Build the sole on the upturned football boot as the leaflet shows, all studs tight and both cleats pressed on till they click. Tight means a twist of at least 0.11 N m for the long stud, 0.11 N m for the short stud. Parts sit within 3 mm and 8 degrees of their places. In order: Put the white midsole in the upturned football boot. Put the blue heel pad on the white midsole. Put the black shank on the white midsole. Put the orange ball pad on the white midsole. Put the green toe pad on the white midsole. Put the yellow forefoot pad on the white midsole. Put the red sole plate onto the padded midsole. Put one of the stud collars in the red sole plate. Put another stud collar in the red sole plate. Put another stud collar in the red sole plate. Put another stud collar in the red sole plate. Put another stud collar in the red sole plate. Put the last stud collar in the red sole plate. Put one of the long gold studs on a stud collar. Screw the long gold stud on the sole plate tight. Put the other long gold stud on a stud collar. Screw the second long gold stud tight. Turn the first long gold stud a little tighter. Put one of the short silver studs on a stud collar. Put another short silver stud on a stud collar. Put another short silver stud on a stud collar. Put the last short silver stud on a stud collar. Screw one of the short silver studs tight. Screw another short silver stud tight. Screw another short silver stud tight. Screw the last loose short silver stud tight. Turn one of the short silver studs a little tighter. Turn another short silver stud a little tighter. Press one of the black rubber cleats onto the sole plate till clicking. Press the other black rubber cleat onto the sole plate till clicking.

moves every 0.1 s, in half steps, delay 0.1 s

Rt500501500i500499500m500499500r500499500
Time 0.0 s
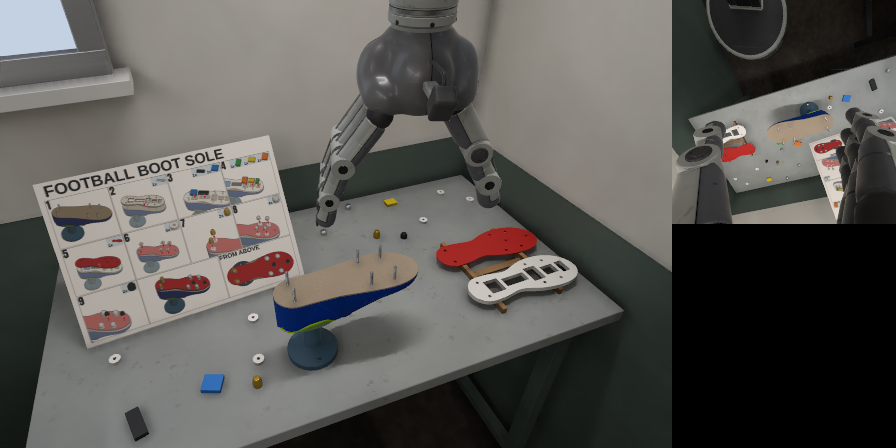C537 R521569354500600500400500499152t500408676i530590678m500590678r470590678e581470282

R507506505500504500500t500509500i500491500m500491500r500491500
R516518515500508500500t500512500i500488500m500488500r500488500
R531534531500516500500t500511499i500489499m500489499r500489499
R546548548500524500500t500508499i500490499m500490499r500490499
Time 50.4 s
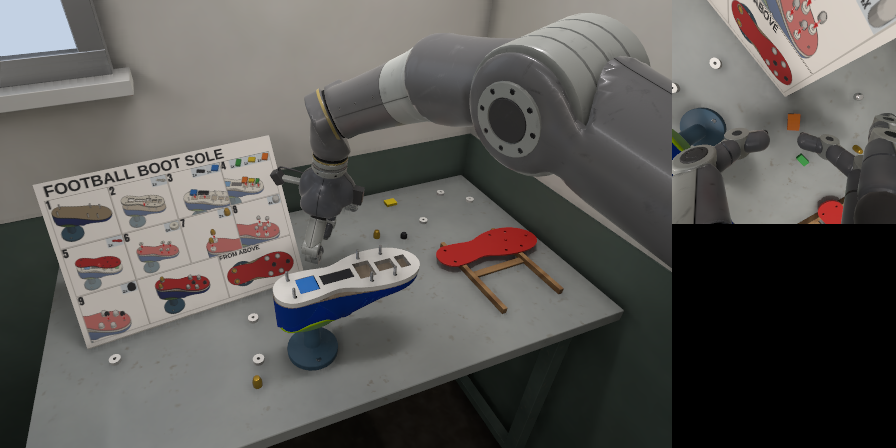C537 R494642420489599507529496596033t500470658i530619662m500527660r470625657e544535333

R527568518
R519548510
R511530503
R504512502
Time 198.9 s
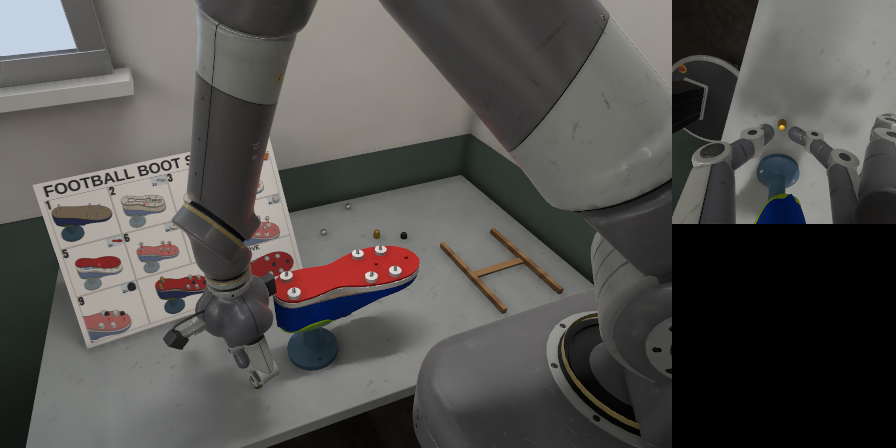C537 R465651358500600500435500576020t500475675i530620661m500518677r470622659e503494334

Ri500505496m500503501r500503497
Ri500503497
Ri500501499
Ri500501499
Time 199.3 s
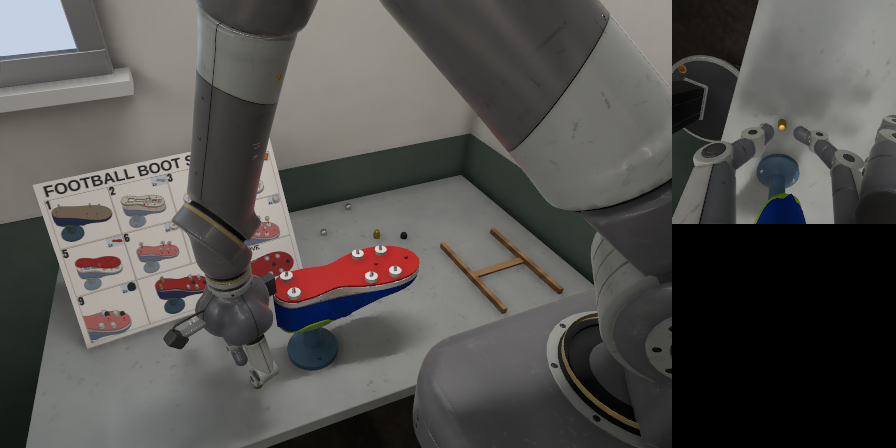C537 R465651358500600500435500576025t500475676i530624658m500523678r470622659e503494334

R504506502501500499500i500503497
R508516503503498494500i500503497
R507524505505498493500
R504530504507500493500
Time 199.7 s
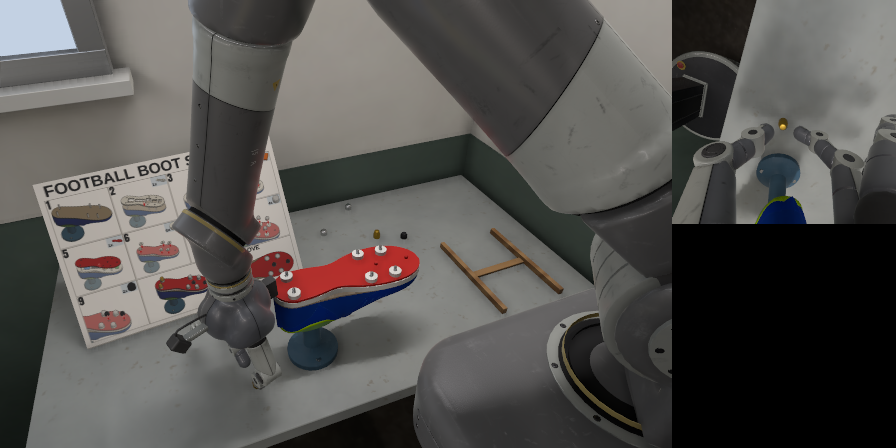C537 R466652359502600501435500576025t500475676i530623659m500523678r470622659e501495333

R504530502
R503522500
R503512503500500500500
hold
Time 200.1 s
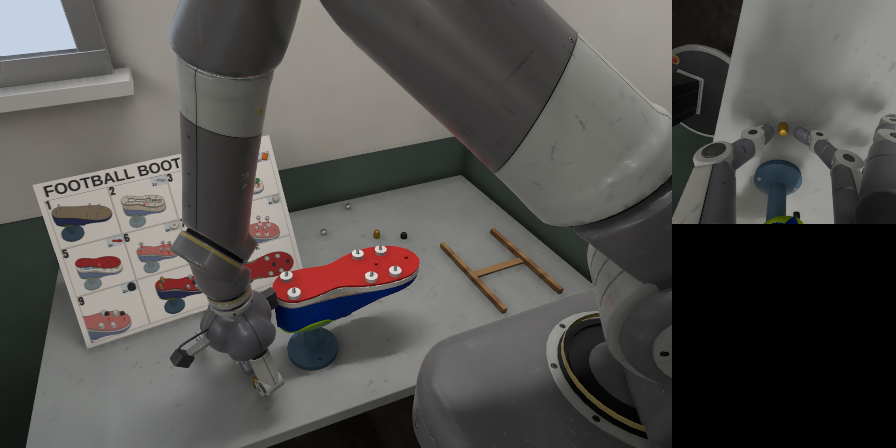C537 R467659360505600504435500576025t500475676i530623659m500523678r470622659e496500331

hold
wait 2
R500500500t500505500i500502498m500495500r500502498
hold
Rt500505500m500495500
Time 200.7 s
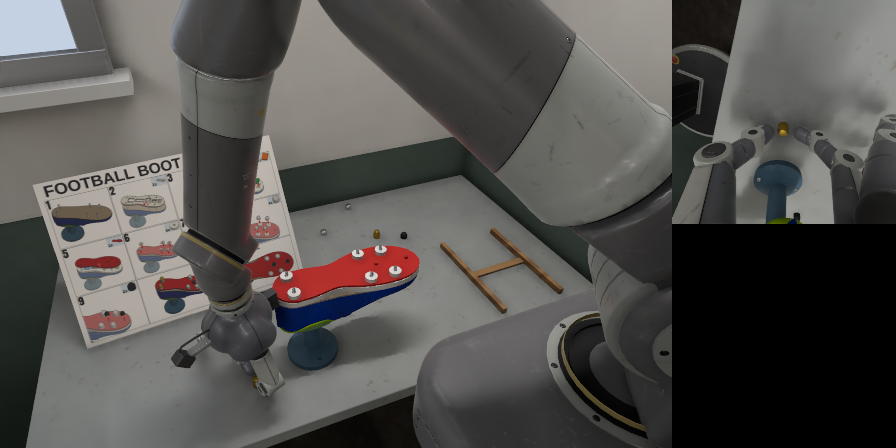C537 R467659360505600504435500576025t500475676i530623659m500523678r470622659e496500332

Rt500505500m500495500r500503497
Rt500505500m500495500
Rt500505500m500495500
Rt500501500m500498499
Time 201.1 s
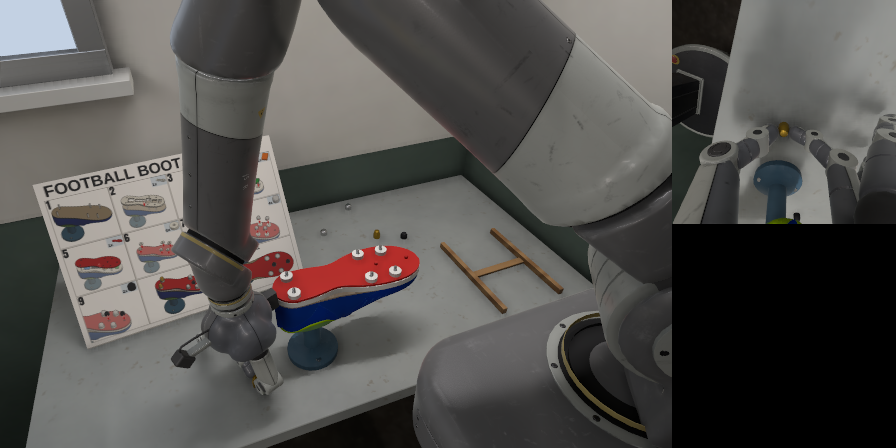C537 R467659360505600504435500576012t500481676i530622660m500516678r470621660e496500332

Rt500503498i500502498m500493497r500503498
Rt500507497i500498502m500488495r500499501
Rt500509496i500494505m500485494r500494505
Ri500492506m500486494r500492506
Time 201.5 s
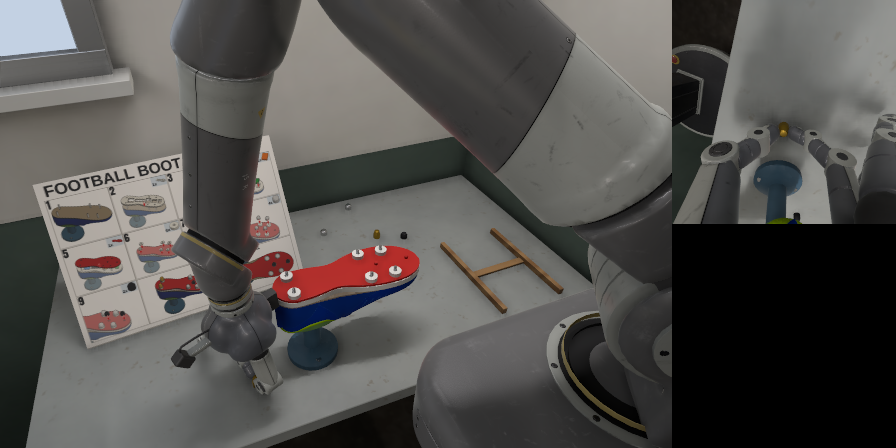C537 R467659360505600504435500576010t500482676i530621661m500515678r470622660e496500332

Rt500509496i500491507r500491507
Rt500509497i500493505r500493505
Ri500493504r500492505
Ri500497502r500494504
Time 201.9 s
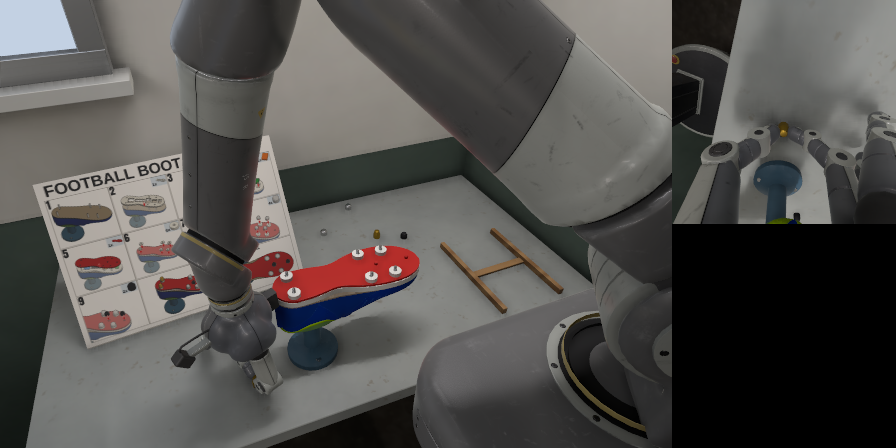C537 R467659360505600504435500576008t500483675i530612668m500514678r470612667e496500332

R500492500i500496503r500495503
R500480500i500494503r500495503
R501462501501490499500i500497502
R501444504501474499500
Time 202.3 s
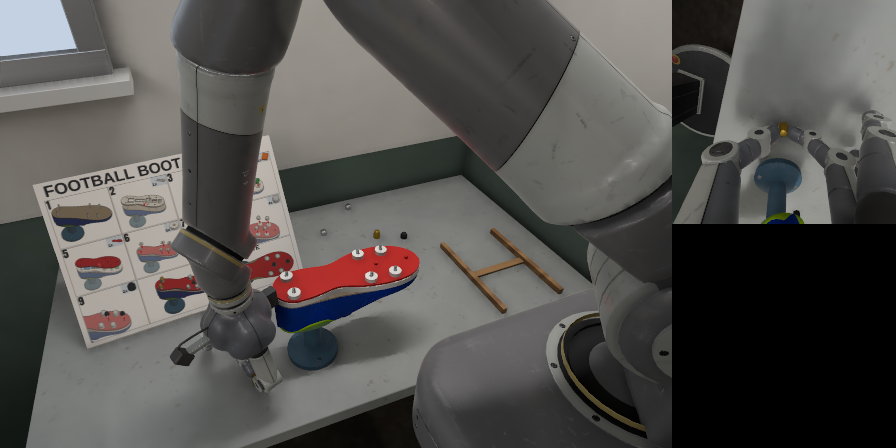C537 R467657360505600504435500576008t500483675i530606672m500514678r470605672e497499331

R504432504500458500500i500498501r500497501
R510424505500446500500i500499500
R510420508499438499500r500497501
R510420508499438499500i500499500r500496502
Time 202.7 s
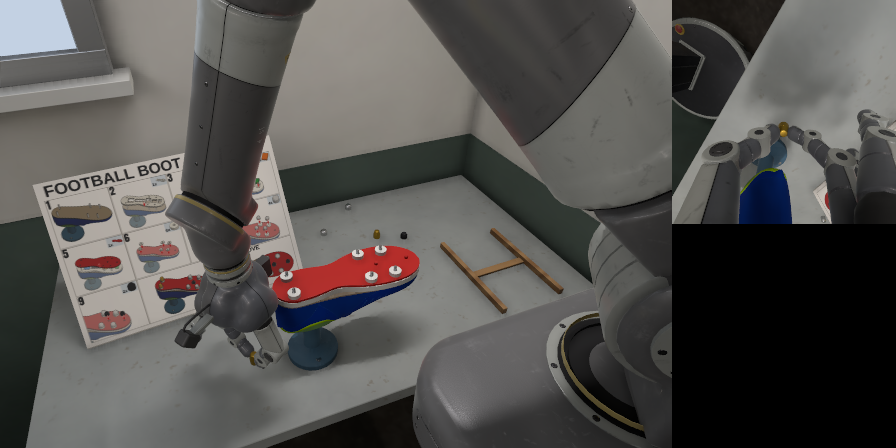C537 R467645360504600506418500558008t500483675i530603673m500514678r470601674e508489329

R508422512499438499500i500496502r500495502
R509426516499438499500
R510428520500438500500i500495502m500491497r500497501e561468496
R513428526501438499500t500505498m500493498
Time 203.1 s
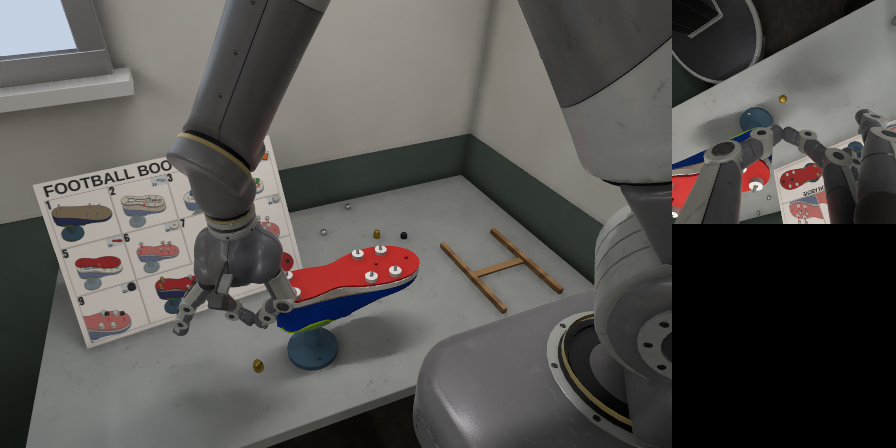C537 R470625363500600507400500507000t500487674i530600674m500507674r470595676e523479330

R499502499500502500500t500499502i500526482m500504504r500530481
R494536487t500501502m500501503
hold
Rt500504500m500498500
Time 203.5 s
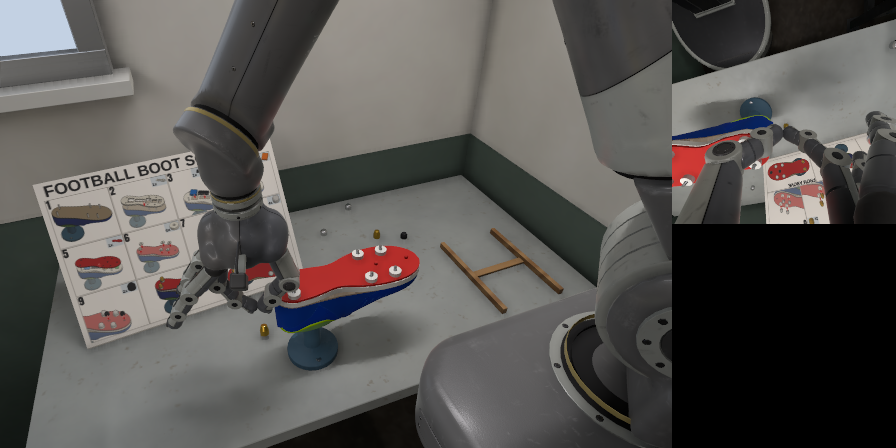C537 R470622364499600507400500496000t500486675i530617663m500509678r470617664e527477330

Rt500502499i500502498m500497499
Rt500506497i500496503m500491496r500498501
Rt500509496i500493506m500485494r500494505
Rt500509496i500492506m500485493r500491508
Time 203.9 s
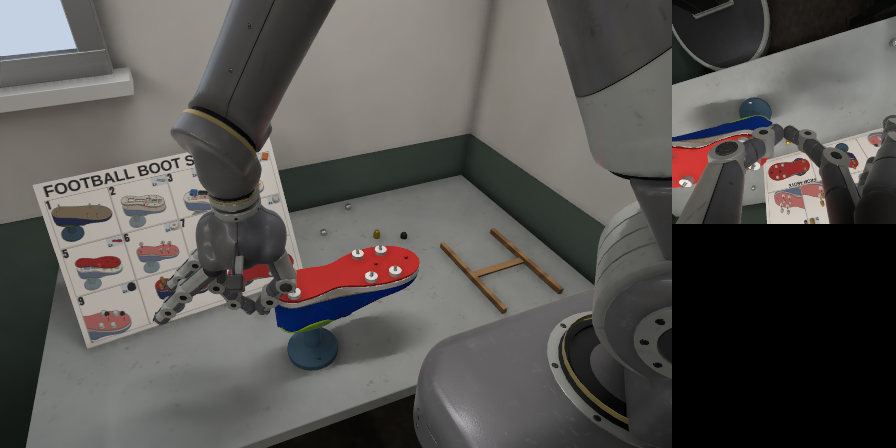C537 R470622364499600507400499496000t500488676i530624657m500509678r470624658e527477330

Ri500493505
R493500507500492500500t500505497i500498502m500492495r500499501
R481500515500482500500t500496500i500505497m500504499r500505496
R469504528497468500500t500488500i500509493m500514500r500508493
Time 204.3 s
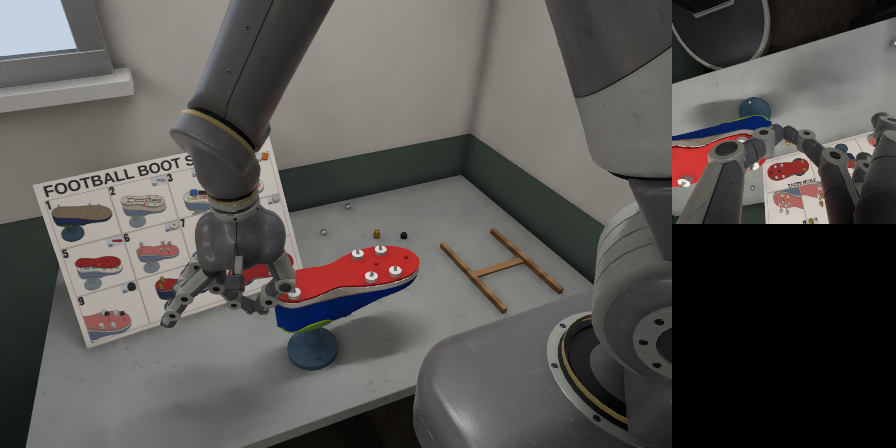C537 R470622365499600507400500494000t500489675i530615664m500507677r470614666e526477330

R458510540496456498500t500487501i500507494m500515501r500507494
R458518552497448500500r500507494
R464528556497444500500i500504496m500506501
R476538557497442500500t500497500
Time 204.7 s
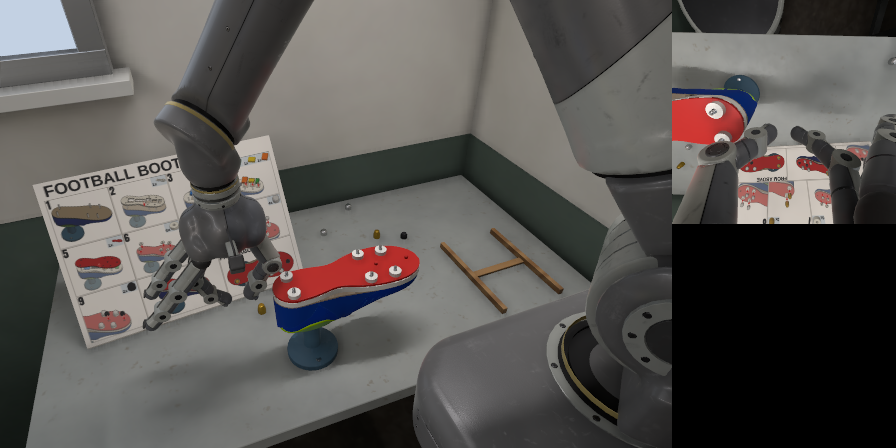C537 R461624373498600504407500463020t500477676i530622660m500521678r470622659e522482339

R487548557499442499500
R497554556499442499500
R503556554499442499500
R509556551500442500500
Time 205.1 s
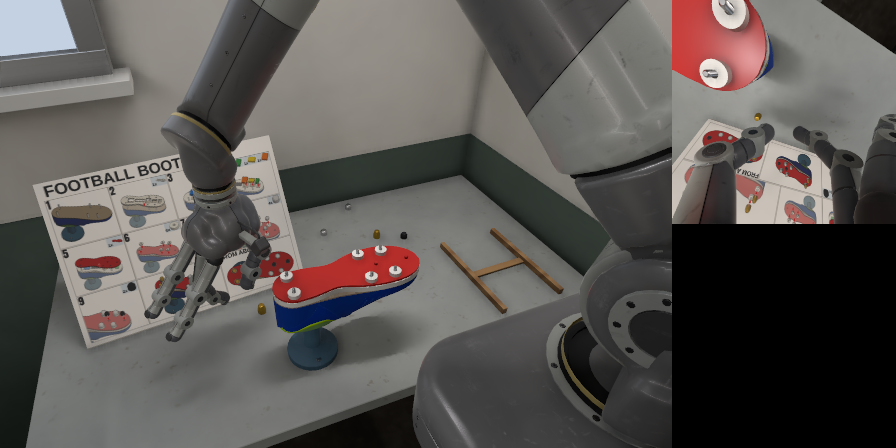C537 R458634385499600502432500426025t500475676i530622659m500523678r470625657e518492354

R513556547500442500500
R515550540499450499500
R511542530499462499500i500504496
R507528520500474500500
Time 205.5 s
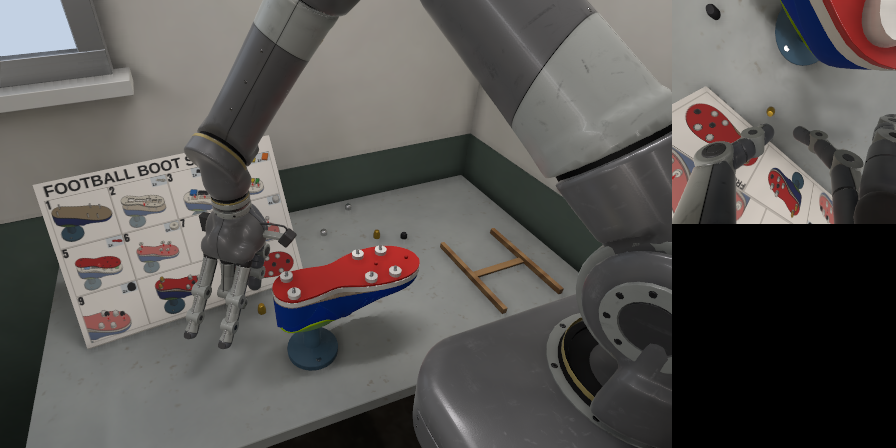C537 R460646396500600500469500405025t500475676i530622659m500523678r470625657e518502367

R508516512501482501500
R505508506
hold
hold
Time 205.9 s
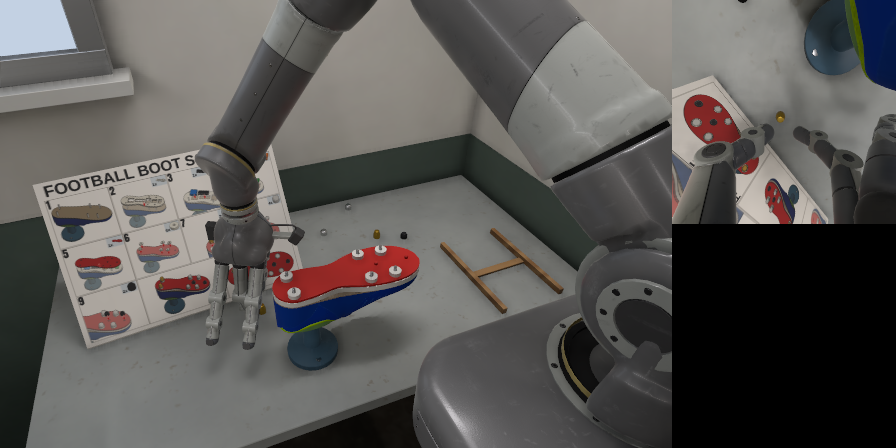C537 R462651399500600500484500401025t500475676i530622659m500523678r470625657e519506371

hold
hold
R506510503
R508520506
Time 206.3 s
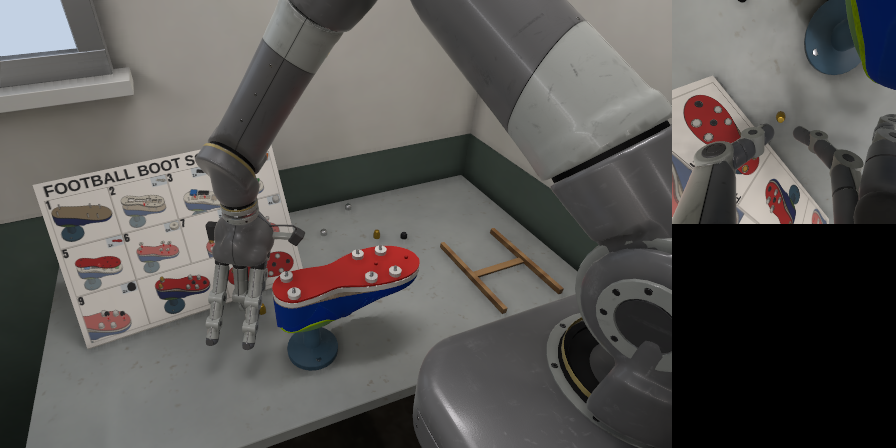C537 R462651399500600500483500401025t500475676i530622659m500523678r470625657e519506371

R508528506500498500500
R506530503
R503524500
R500514500
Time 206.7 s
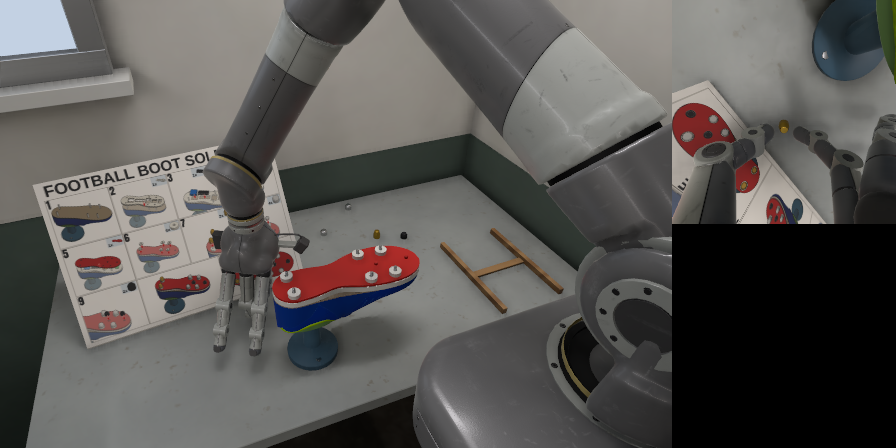C537 R463656400500600500484500401025t500475676i530622659m500523678r470625657e518509373

R500508500
hold
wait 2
R501498499t500505500i500503497m500495500
hold
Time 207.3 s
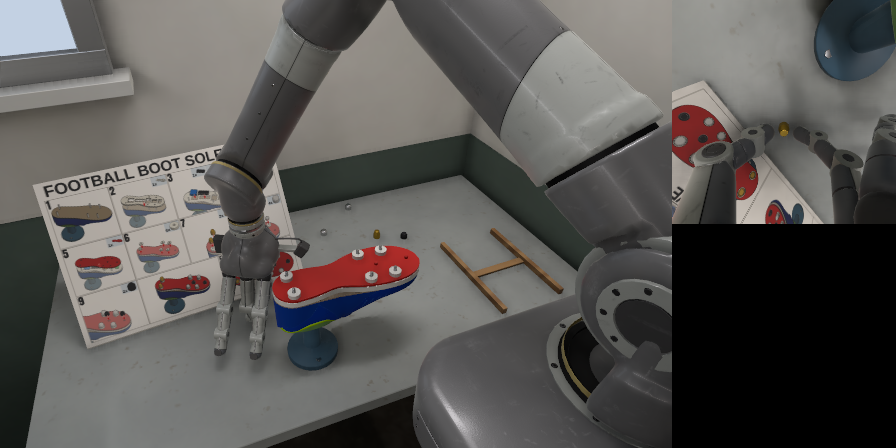C537 R463659400500600500484500401025t500475676i530622659m500523678r470625657e517511373

R501500499t500505500m500495500
Rt500505500i500503497m500495500
Rt500505500m500495500
Rt500505500m500495500
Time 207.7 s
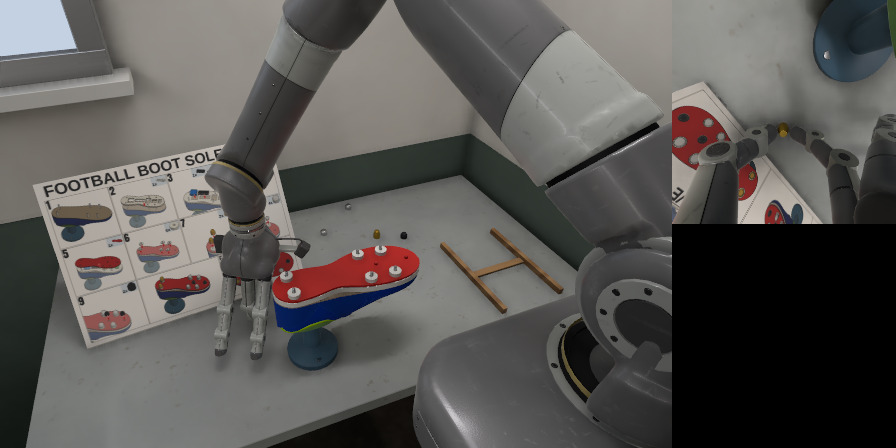C537 R464659400500600500484500401014t500480676i530621660m500517678r470625657e517511373

Rt500501500m500499500
Rt500503498i500503497m500494497r500499501
Rt500507497i500499500m500488495r500495504
Rt500509496i500495504m500485493r500491508
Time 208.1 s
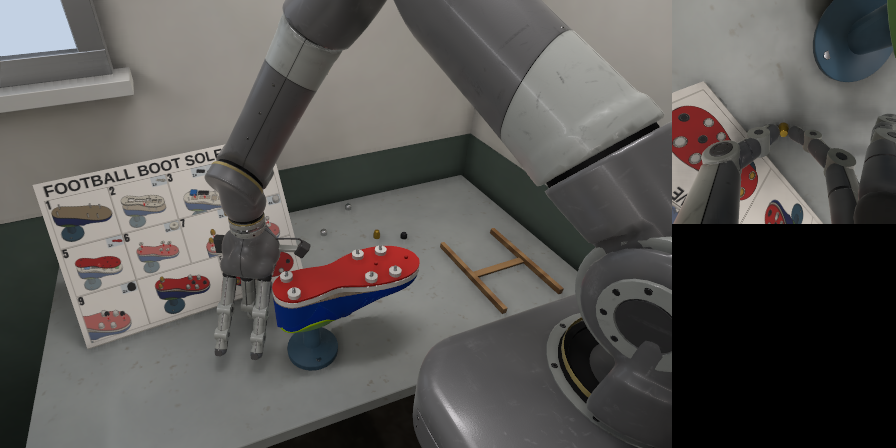C537 R464659400500600500484500401010t500482676i530620661m500515678r470625657e517511373

Ri500493505m500486494
Rt500509496i500495504r500492506
Ri500497502r500492506
Rt500509497i500499500r500492506
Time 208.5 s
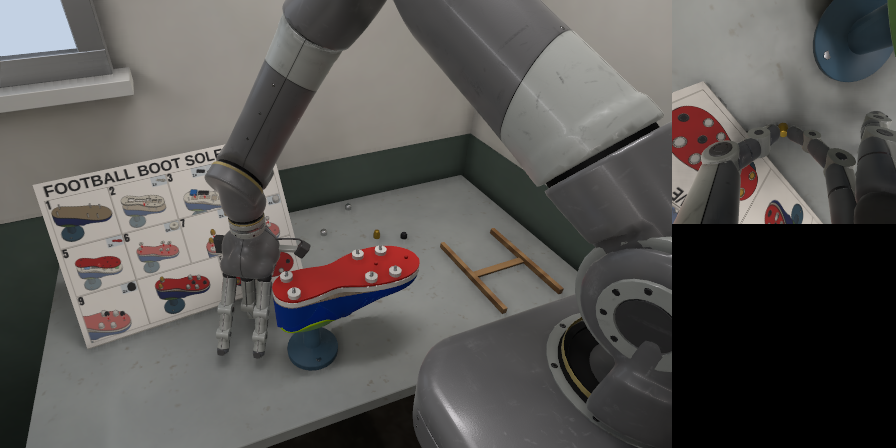C537 R464659400500600500484500401008t500483675i530611668m500514677r470617664e517511373

Rr500492505
R500498500i500497502r500496503
R500488500i500493504
R500474497r500498501
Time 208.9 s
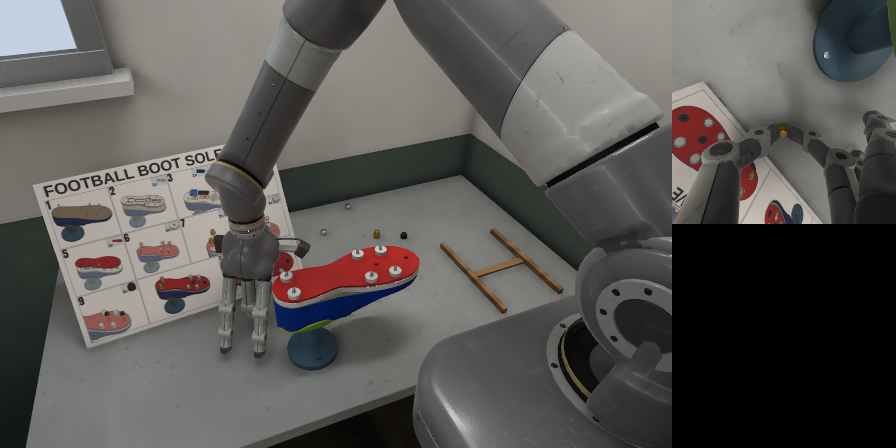C537 R464659400500600500484500401008t500483675i530608670m500514677r470607671e517511373

R501454489500496500500i500496502r500500499
R500438479500492500500i500497501
R499426466500488500500i500497501
R498420453499484499500i500496502
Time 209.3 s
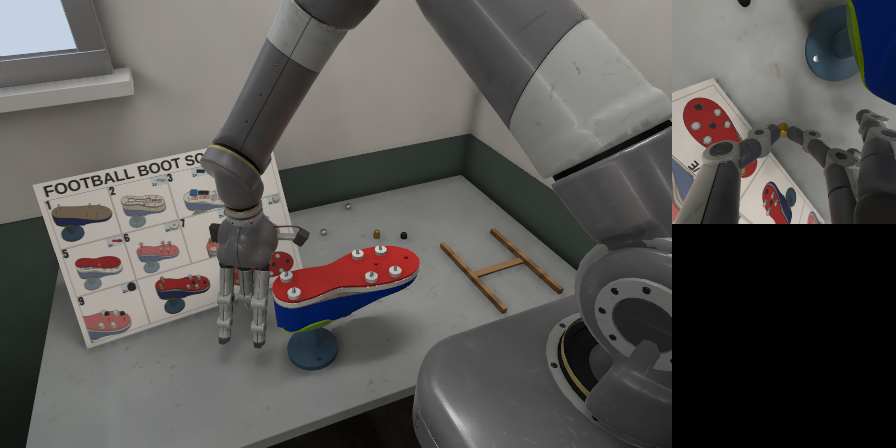C537 R463651398500600500486500401008t500483675i530602674m500514677r470602674e520504370

R498418448499484499500i500496502
R498420448499484499500e525446450
R504420451499484499500
R511420455499482499500
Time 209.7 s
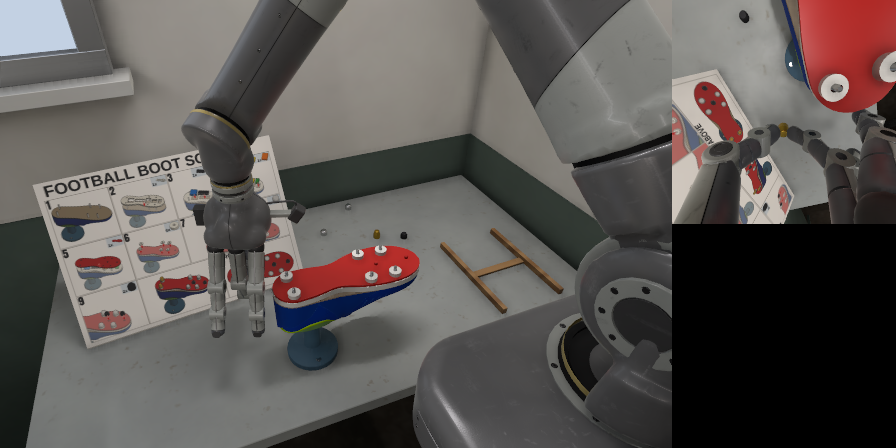C537 R463631387500600501499501400008t500483675i530597676m500514677r470602674e527491360

R527424465499482499500
R544432474499484499500
R555454486499488499500
R555478499499490499500
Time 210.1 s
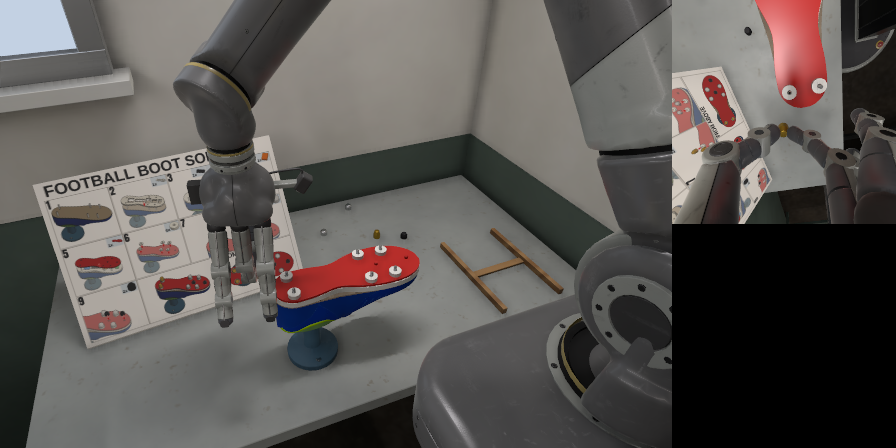C537 R469615379500600501512501401008t500483675i530596676m500514677r470602674e537480350

R541492506499494499500
R524498505499496499500
R511500501
R503500500
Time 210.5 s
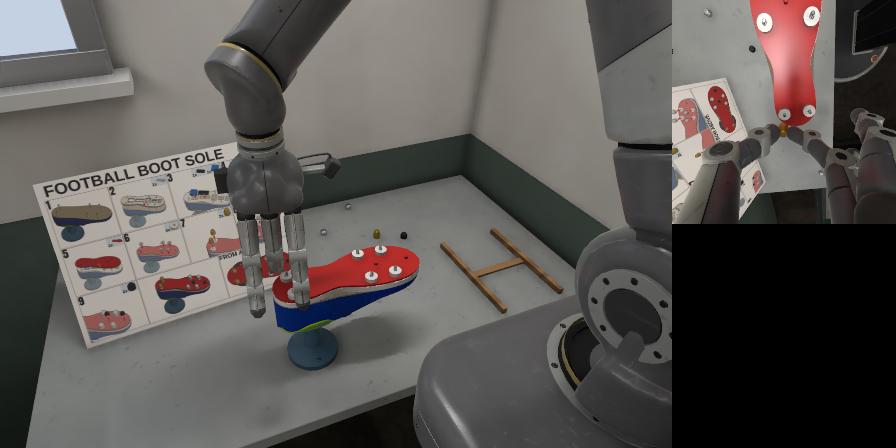C537 R478612379500600500517500402008t500483675i530596676m500514677r470602674e543476346

hold
hold
hold
R503502500
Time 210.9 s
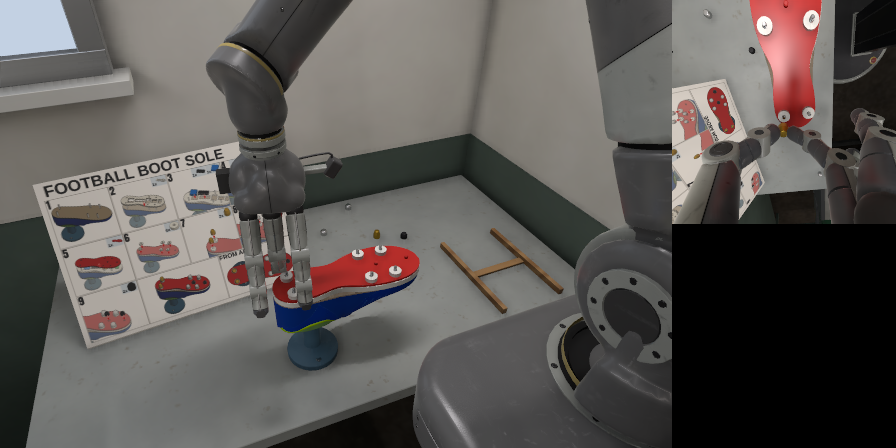C537 R478612379501600500518500402008t500483675i530596676m500514677r470602674e543476346

R506504500
R508504500
R508504503
R507506502
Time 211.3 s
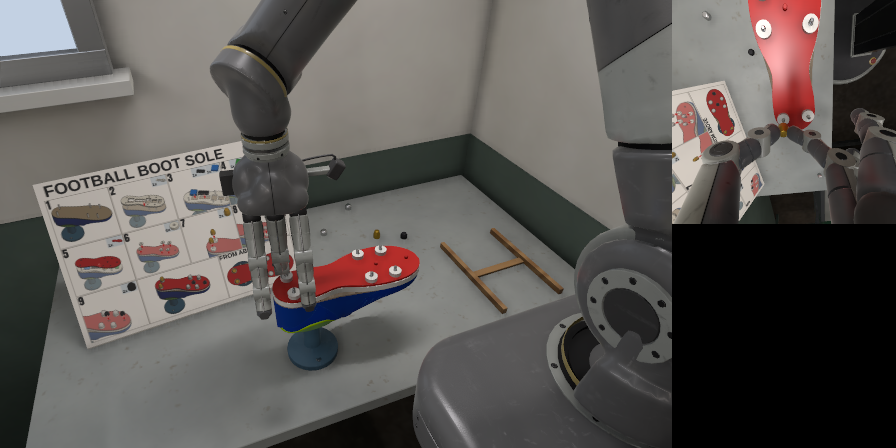C537 R479612379501600500518500402008t500483675i530596676m500514677r470602674e544476346

R507508502
R504508502
R503508500
R501510499
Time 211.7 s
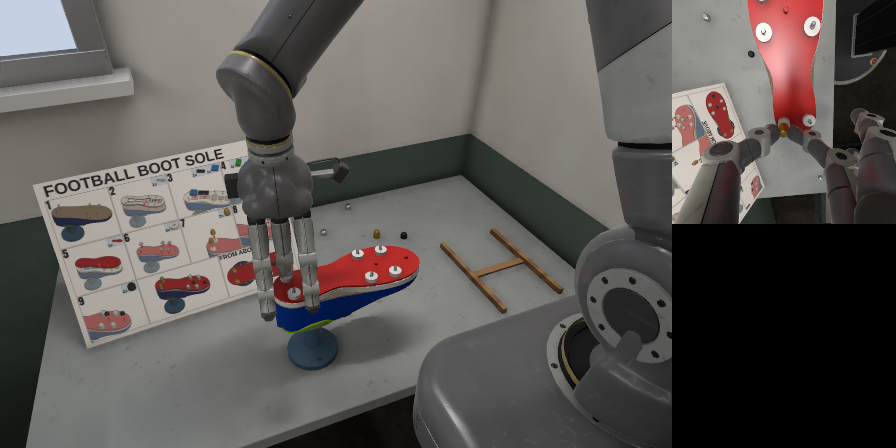C537 R480614379501600500518500402008t500483675i530596676m500514677r470602674e544477347

R500510500
R500508500
R500500500
hold
hold
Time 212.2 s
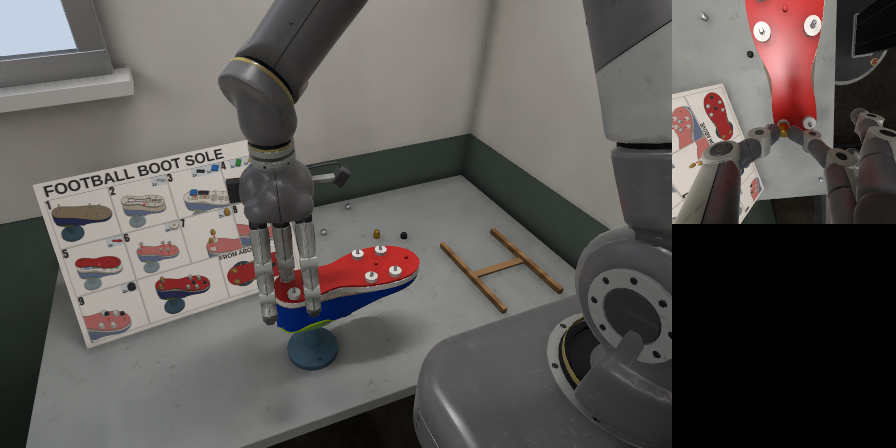C537 R481615379501600500518500402008t500483675i530596676m500514677r470602674e543477348

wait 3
R499500501500502500500
R497500500501516501500
R497502500501534501500
R497502500500564500500
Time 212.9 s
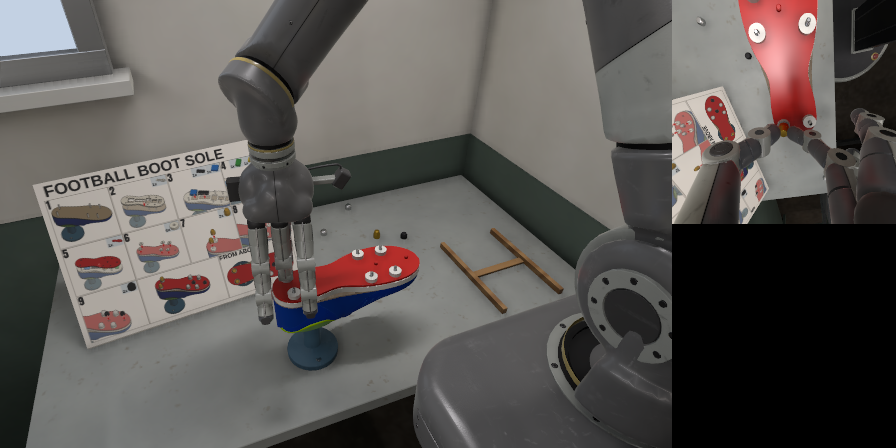C537 R481616379500600500513500401008t500483675i530596676m500514677r470602674e543477347

R497502500500592500500
R497502500500604500500
R497502500500606500500
R497502500500606500500
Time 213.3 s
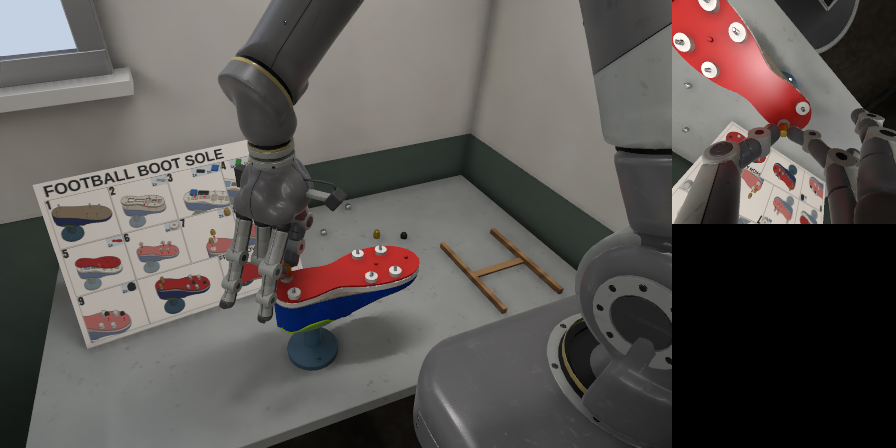C537 R481616379501600500444500417008t500483676i530596676m500514677r470602674e540476344

R497500500500606500500
R499500501500606500500
R499502501500606500500
R499500501501606501500
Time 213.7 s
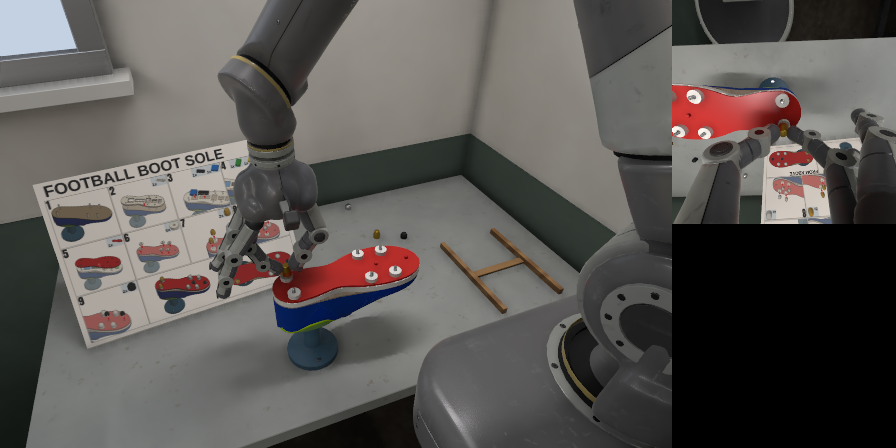C537 R481616379501600500401501483008t500483676i530596676m500513677r470602674e537476341

R499500501501604501500
R499502501500604500500
R499502501500604500500
R497502500500604500500
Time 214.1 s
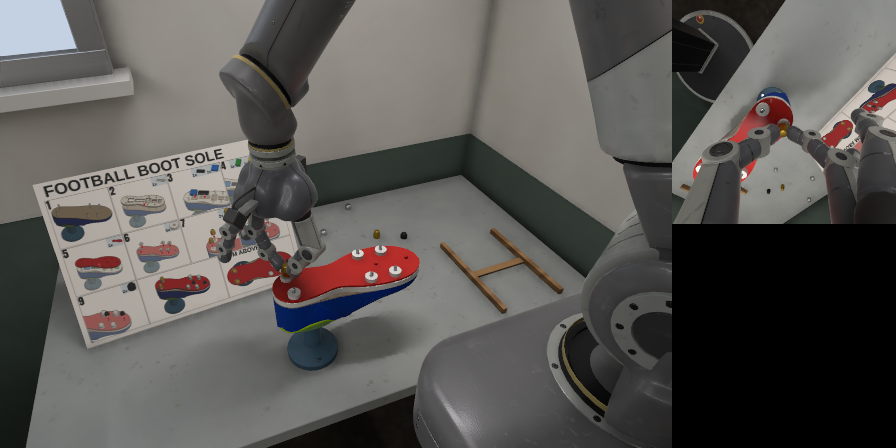C537 R480616379500600500414500551007t500483676i530596676m500513677r470602674e535476337

R499502499500606500500t500510496i500498500m500488496
R500502500500606500500
R500502500500604500500
R500502500500604500500
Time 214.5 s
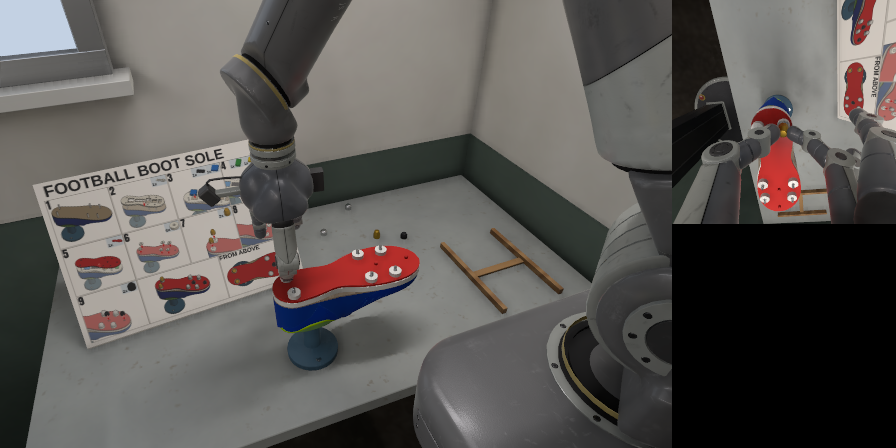C537 R481616380500600500488500599008t500483676i530594676m500513678r470602674e532476333

R499502499500604500500
R499502499500604500500e480502475
R501502499500604500500
R501502499500604500500
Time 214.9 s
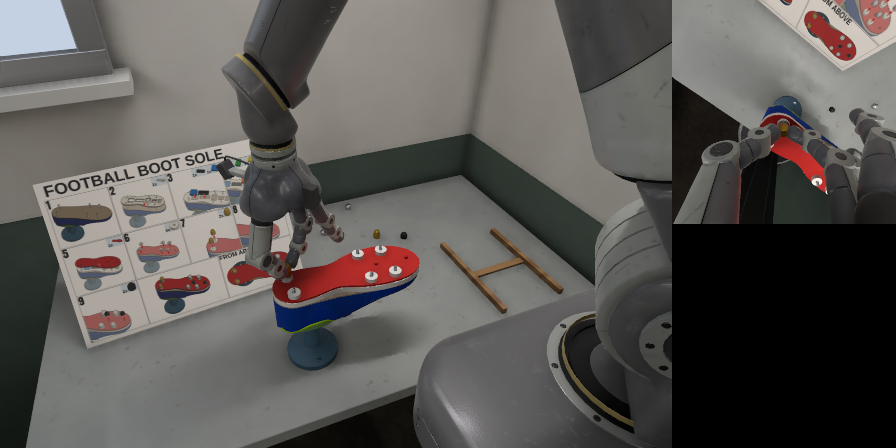C537 R481616379500600499562501578008t500483675i530594676m500514678r470602674e528476329

R501502499500606500500
R500502497501606499500
R500502497501604499500
R499502499500604500500
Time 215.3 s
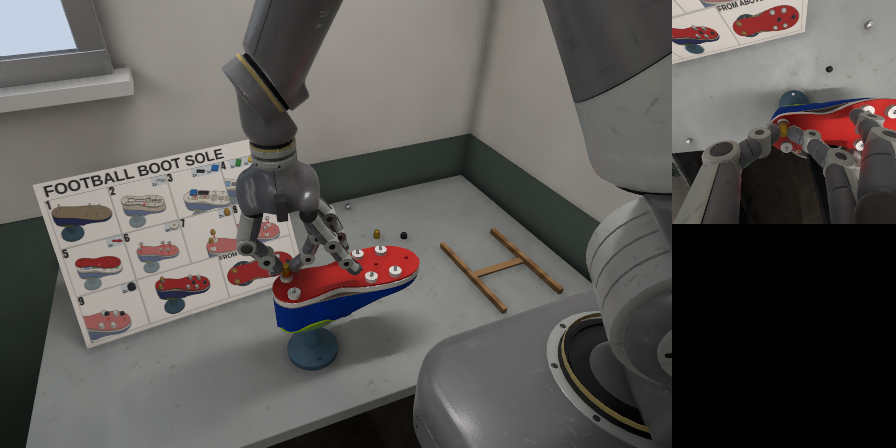C537 R481616379500600500598500519007t500483675i530594676m500514678r470602674e524477324

R499502499500604500500
R499502499500604500500
R499502499500598500500
R499502499500560500500
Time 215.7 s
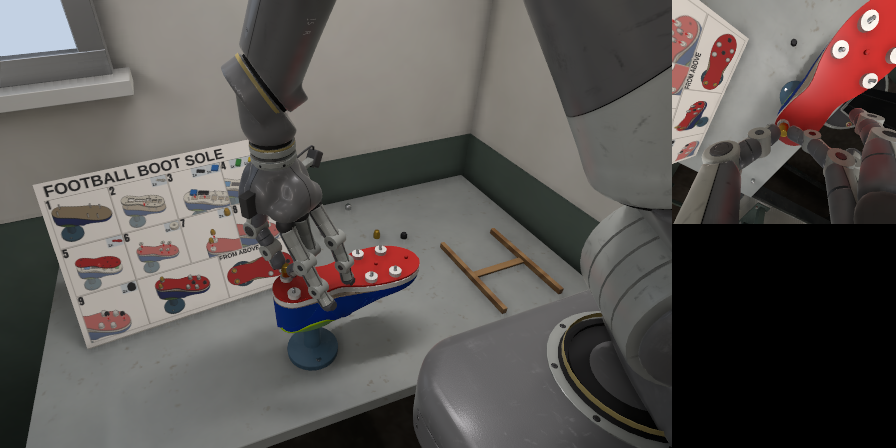C537 R481616379500600500582500443007t500483675i530594676m500514678r470602674e520479319

R499502499500520500500
hold
hold
R499502499500480500500t500507497m500490496r500505497
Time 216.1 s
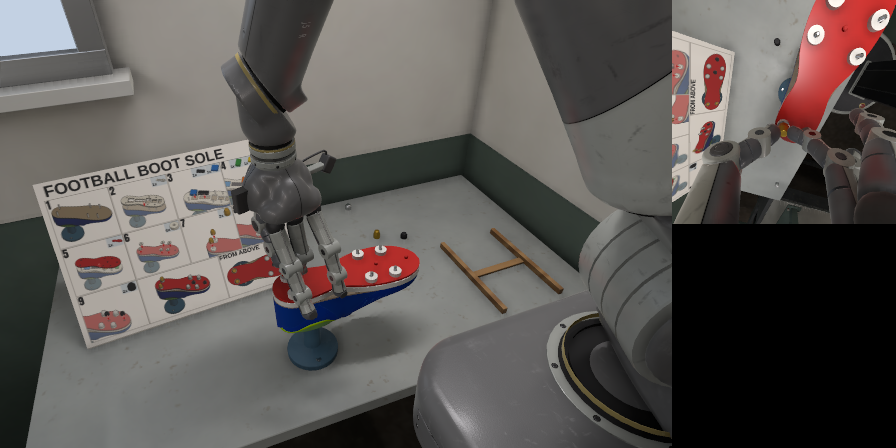C537 R481616379500600500563500422007t500483675i530594676m500514678r470602674e518479317

R499502499500456500500t500502499m500497499r500502499
R500502500500426500500t500499500m500501500r500501500
R499502501500404500500t500498500m500502500r500499500
R499502501500394500500t500497500m500503500
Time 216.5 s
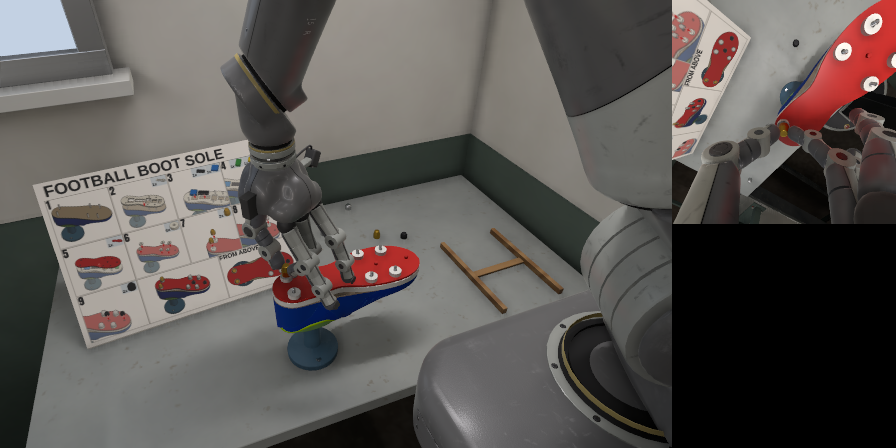C537 R481616379500600500589500454010t500482676i530594676m500515678r470602674e520479319

R499502501500392500500t500497500
R500500500499392501500i500506498m500502500r500505497
R500498500499394501500m500502500
R501498501500394500500r500504498
